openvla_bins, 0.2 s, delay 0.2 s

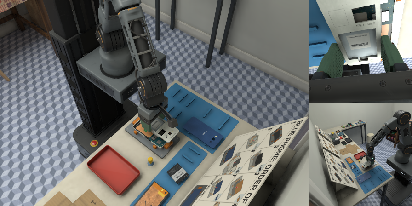R -4 62 970, 1 63 78, -65 59 -47, 64. Camera 851, -1 -63 -78

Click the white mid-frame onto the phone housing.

122 132 132 128 128 128 160
